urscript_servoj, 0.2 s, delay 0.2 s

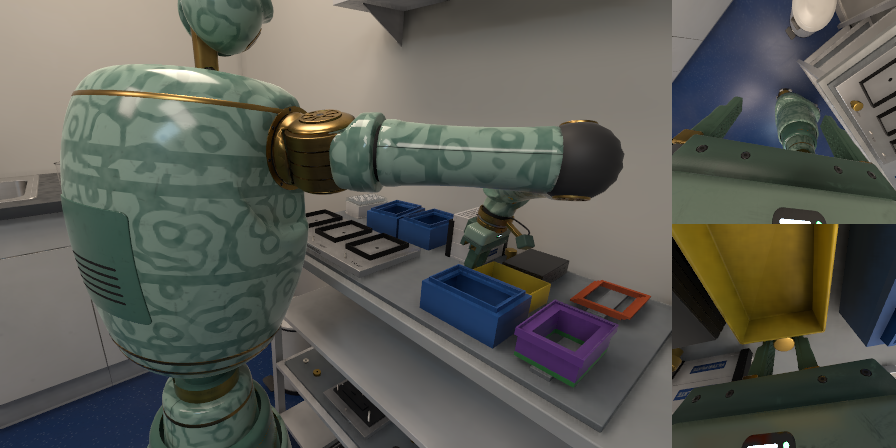R joints 112 80 -122 106 118 -72 152, 429 -402 36, 9 23 -97, -94 34 0, 26. L joints 134 75 -110 123 146 -120 105, 380 345 218, 0 0 -100, 29 -96 0, 110. Torso joints 308. Base. Camera -361 -533 400, 80 50 -33, 53 -85 1
servoj([1.9578, 1.3910, -2.1355, 1.8543, 2.0604, -1.2570, 2.6502]) # right
rq_move(194) # right
servoj([2.3365, 1.3052, -1.9165, 2.1453, 2.5522, -2.0995, 1.8376]) # left
rq_move(0) # left
set_torso([0.308])
set_base([0.000, 0.000, 0.0000])

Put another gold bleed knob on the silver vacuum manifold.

servoj([2.0508, 1.4261, -2.0692, 1.8884, 2.1600, -1.4443, 2.7345]) # right
rq_move(224) # right
